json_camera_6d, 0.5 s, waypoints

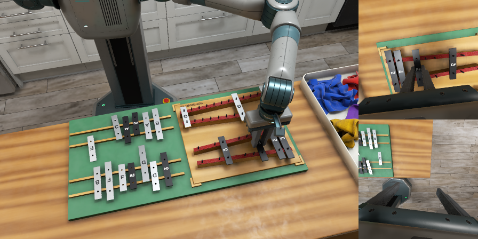R -640 -125 827, 3 57 82, -100 7 -1, 128. L 268 76 987, 3 57 82, -98 19 -9, 21. Base. Camera 1727, -3 -57 -82
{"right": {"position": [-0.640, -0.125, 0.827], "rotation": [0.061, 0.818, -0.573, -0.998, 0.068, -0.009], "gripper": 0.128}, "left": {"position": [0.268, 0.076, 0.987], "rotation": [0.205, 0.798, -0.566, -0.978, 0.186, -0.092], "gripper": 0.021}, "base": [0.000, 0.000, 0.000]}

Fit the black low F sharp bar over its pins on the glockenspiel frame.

{"right": {"position": [-0.640, -0.125, 0.827], "rotation": [0.061, 0.818, -0.572, -0.998, 0.068, -0.008], "gripper": 0.128}, "left": {"position": [0.268, 0.076, 0.987], "rotation": [0.196, 0.800, -0.567, -0.980, 0.179, -0.086], "gripper": 0.036}, "base": [0.000, 0.000, 0.000]}
